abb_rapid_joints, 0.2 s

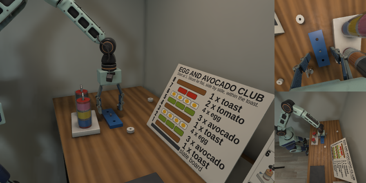R joints 4 41 -27 101 26 44 70, 493 -202 58, 0 0 -100, -92 39 0, 84. Torso joints 405. Base. Camera -56 -887 452, 68 65 -34, 69 -73 1
MoveAbsJ [3.8,41.5,-26.6,100.7,25.6,44.1,69.7], vmax, fine, tool0;
g_MoveTo 84.2;
Set_torso [405.1];
Set_base [0.0,0.0,0.0];

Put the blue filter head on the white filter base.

MoveAbsJ [4.5,43.1,-25.7,100.6,26.4,42.6,69.0], vmax, fine, tool0;
